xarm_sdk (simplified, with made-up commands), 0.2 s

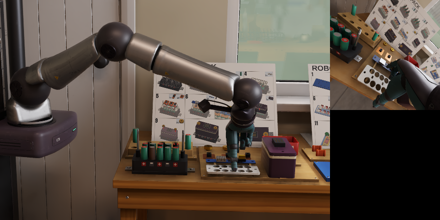R 654 0 42, 0 0 -100, -17 99 0, 71, tips 15 -11 123, 16 105 124, 6 44 81, -10 40 66, -21 39 59. Base. Camera 734 -1326 475, -20 96 -22, 98 20 1
arm.set_servo_cartesian([654.5, 0.5, 41.9, 179.9, 0.1, -170.4])
arm.set_gripper_position(628)
arm.move_thumb(15.2, -11.0, 123.4)
arm.move_index(16.0, 105.4, 123.9)
arm.move_middle(5.8, 44.4, 81.1)
arm.move_ring(-9.8, 40.1, 65.9)
arm.move_little(-21.4, 38.9, 59.4)
base.move(0.0, 0.0, 0.0)

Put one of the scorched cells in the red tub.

arm.set_gripper_position(629)
arm.move_thumb(15.3, -11.9, 123.6)
arm.move_index(15.4, 105.5, 123.9)
arm.move_middle(5.9, 43.2, 74.9)
arm.move_ring(-9.9, 39.8, 65.8)
arm.move_little(-21.2, 38.9, 59.6)
base.move(-0.1, 0.0, 0.0)
